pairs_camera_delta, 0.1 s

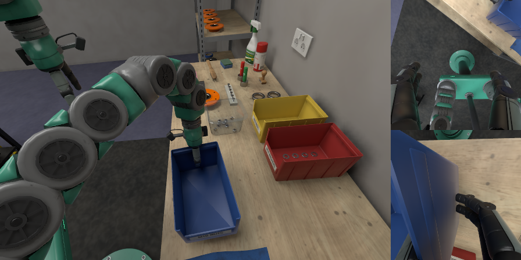R 6 110 611, 11 86 51, -13 -49 86, 0, tips 0 -8 145, 12 6 146, -12 5 145. L -308 -82 451, 8 71 70, 54 56 -63, 126, tips 0 75 145, 12 -74 147, -12 -74 147. Camera 1484, -8 -71 -70

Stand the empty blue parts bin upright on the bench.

R: position x=+2 y=+2 z=+1 rotation rx=-0.6 ry=+0.1 rz=+0.0 grip=+1 thumb thumb_x=+0 thumb_y=+29 thumb_z=-18 index index_x=+0 index_y=-23 index_z=-13 middle middle_x=+0 middle_y=-24 middle_z=-14 | L: position x=+0 y=+0 z=+0
